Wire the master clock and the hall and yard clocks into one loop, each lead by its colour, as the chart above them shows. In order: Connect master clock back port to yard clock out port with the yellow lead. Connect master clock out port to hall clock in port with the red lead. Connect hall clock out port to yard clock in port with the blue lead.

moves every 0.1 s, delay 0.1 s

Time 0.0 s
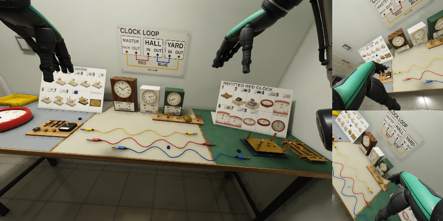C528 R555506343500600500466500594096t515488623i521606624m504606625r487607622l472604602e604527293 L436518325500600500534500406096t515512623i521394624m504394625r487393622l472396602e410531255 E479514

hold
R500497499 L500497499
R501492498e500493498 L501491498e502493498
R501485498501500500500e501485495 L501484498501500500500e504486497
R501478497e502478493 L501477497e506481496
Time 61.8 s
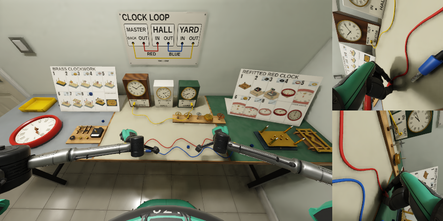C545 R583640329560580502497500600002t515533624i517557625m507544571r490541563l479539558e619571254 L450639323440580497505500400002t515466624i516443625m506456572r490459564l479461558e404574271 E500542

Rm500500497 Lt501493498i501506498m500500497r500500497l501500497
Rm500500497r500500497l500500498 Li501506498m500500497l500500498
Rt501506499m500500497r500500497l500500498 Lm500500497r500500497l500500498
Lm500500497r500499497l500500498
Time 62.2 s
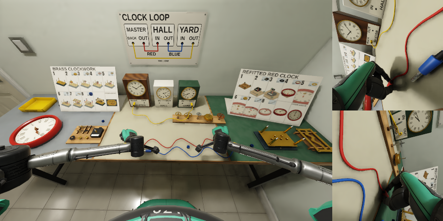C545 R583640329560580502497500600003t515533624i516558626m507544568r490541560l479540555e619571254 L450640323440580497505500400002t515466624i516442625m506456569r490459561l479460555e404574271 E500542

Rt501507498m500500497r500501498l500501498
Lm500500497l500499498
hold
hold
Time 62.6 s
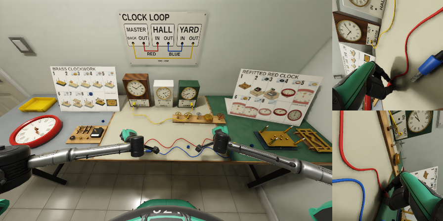C545 R583640329560580502497500600003t515533624i516558626m507544565r490541558l479540553e619571254 L450640323440580497505500400002t515466624i516442625m506456566r490459558l478460553e404574271 E500542

R500488500 L500489500
R499475500 L500477500500501500500
R494463502500497500500 L496464504500504500500e487482501
R487457505500493500500 L491457510500507500500e482475499
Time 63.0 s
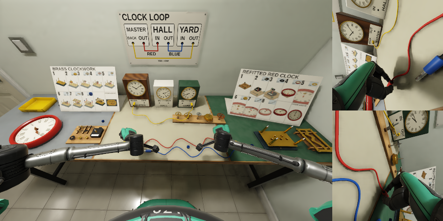C545 R583633329560580503496500600003t515533624i516558626m507544565r490541558l479541553e621567254 L450633323440580497504499400002t515466624i516442625m506456565r490458558l478459553e401570271 E500542

R478454508500490500500 L484454515500511500500i501507498m500499500r500499499e475470492
R471456512500487499500 L478456518500514500500
R465468513500485499500 L471467519500516500500
R461480514500483500500 L465480519500518500500t501491497i501509497m500500499l500499499
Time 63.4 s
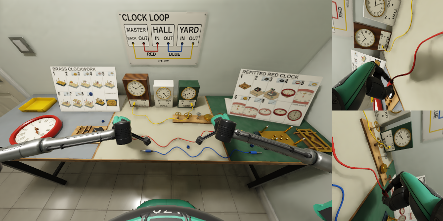C545 R571614334559579514477499597003t515533624i516558626m507544565r490541558l479541553e620565258 L441614331440580510484500401003t515466624i516442625m507455565r490458557l478459553e390558265 E500542

R458490513500482500500e488504518 L462491519500520500500t501489497i501511497r500499499
R457493513500481500500 L461496520500520500500t501488496i502512496l500499499
R457495512500481500500t501508498m500501499r499501499l500501499 L461498520500520499500t501487496i502514495m500500499
R458496511500482501500t501509497i501491497 L464498519500520499500t502485495i503515494
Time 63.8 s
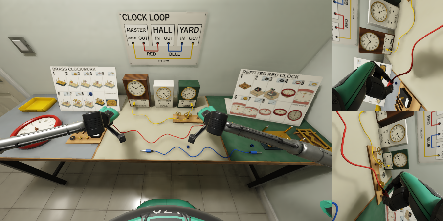C545 R555611339554579527455500589003t515533624i516558626m507544565r490541558l479541553e614567266 L427611339444579524460499408002t515466624i516442626m507455564r490457557l478458552e381548251 E500542

R461498511500482501500t501511497i502490496m500501498 L475497517500520499500
R463500510500481501500t501512496i502488495r500501499 L488499515500520500500
R464503509500481501500t501514496i502487495l500500499 L502500514501519500500
R465502509500482500500t502515495i503485495r500501499 L511501513501519499500
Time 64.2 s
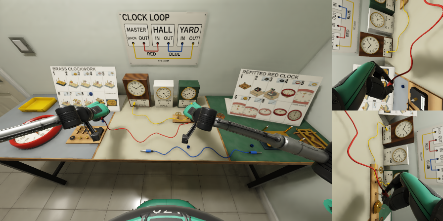C545 R538610344545580540433500575003t515533624i516557625m507545563r490542557l478542552e609569271 L419611346453580538435499424002t516466624i517443625m507455563r490457556l478458551e379544245 E500542

R466502510500482500500e489498513 L516502512500520499500
R467502511500481501500 L516503511500520500500
R466504511500481501500 L516502511500520500500
R465506513500482501500 L517503512500520500500
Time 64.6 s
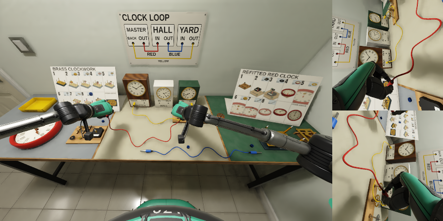C545 R523611349533580551416500554002t516534624i518557626m507545563r490543556l478542551e603569277 L426612352466580550417499445002t516466624i517443625m507455563r490457556l478458551e380545249 E500542

R465509518500482501500 L519504517500520500500
R466512525500481501500 L522507522500520500500
R467516532500481500500 L524509528500520500500
R468518538500482501500 L526510531500519500500
